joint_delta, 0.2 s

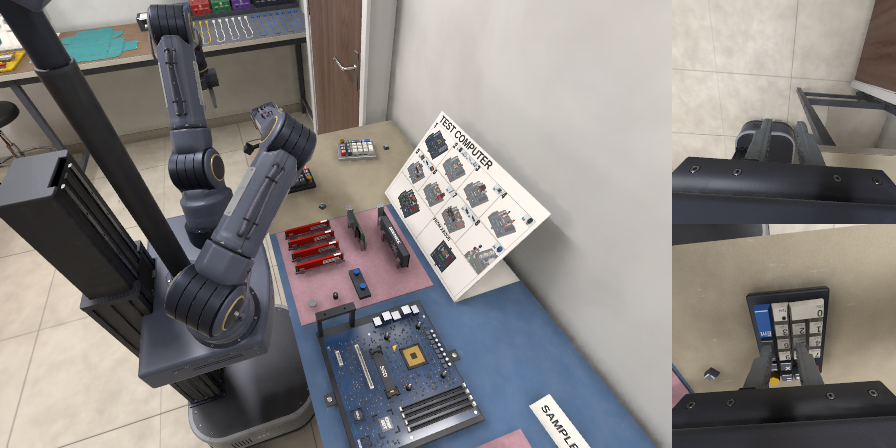R joints -48 75 36 69 -58 71 -84, 312 291 48, 19 0 -98, -1 100 0, 29. L joints 68 16 -22 79 6 66 0, 101 680 133, 0 0 -100, 100 -1 0, 29. Torso joints 505. Base. Camera 206 -588 770, 18 64 -74, 95 -30 -2

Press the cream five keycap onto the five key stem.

R500493503497506509494500 L500500500500500500500500 B500500500
